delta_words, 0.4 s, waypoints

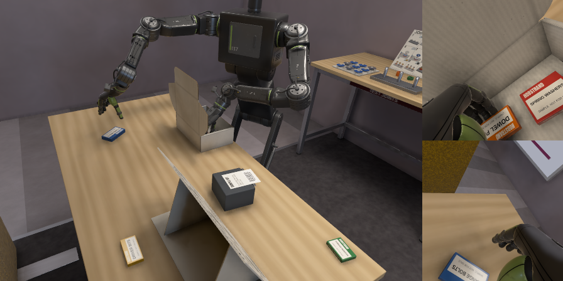R -429 616 1175, 1 100 -1, -92 1 39, 96, tips 15 -9 124, 21 102 125, 4 102 125, -13 103 122, -28 100 105. L -2 698 1160, 1 100 1, 87 -1 49, 35, tips 15 -22 124, 21 -72 126, 4 -72 125, -12 -71 121, -28 -69 109. Base. Camera 729, 2 53 85, 100 -3 0

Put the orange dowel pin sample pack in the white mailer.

R right 0 open 1t500500500i500500500m500500500r500500500l500501499 L down 12 tipaway 0 close 15t501481495i500510498m500505498r500504499l500499500 B500500500
